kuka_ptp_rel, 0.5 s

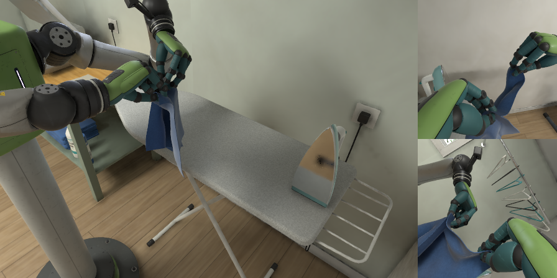R joints 116 25 -109 98 27 12 67, 526 148 1260, 30 66 -69, -8 74 67, 0, tips 14 43 124, 24 49 125, 6 48 125, -10 43 56, -22 42 51. L joints 37 54 5 127 80 -89 54, 455 246 1222, 11 -60 -79, -99 -1 -13, 0, tips 15 -41 124, 25 -51 124, 5 -52 125, -10 -43 56, -22 -42 51. Camera 916 -253 1590, -43 65 -63, 83 55 0

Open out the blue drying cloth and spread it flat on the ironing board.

R: PTP_REL {A1 11.35, A2 -6.18, A3 -8.20, A4 -8.47, A5 -6.26, A6 15.41, A7 2.51}
L: PTP_REL {A1 -2.32, A2 -2.59, A3 1.29, A4 -3.71, A5 1.69, A6 2.40, A7 -0.95}
L: GRIP(1.6)
L: SET_thumb({thumb_x -4.2, thumb_y 34.8, thumb_z 14.7})
L: SET_index({index_x 2.9, index_y -18.2, index_z 5.5})
L: SET_middle({middle_x 0.9, middle_y -20.1, middle_z 7.7})
L: SET_ring({ring_x 0.1, ring_y 2.6, ring_z 8.6})
L: SET_little({little_x -0.4, little_y 1.3, little_z 5.3})
